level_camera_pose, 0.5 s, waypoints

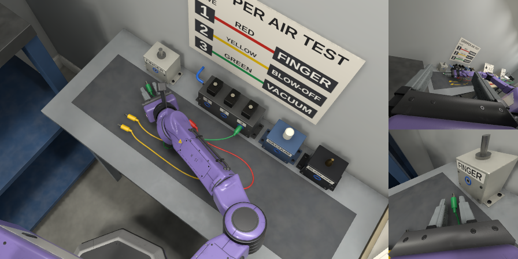R -143 992 541, -41 44 80, 89 0 46, 30. L -633 644 420, 93 7 37, 37 -30 -88, 94. Camera 1010, 0 93 38, 100 0 0
R464748385459544580589500546030 L342661355593507537537470412094

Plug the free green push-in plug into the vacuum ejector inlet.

R465748385459544580589500545000
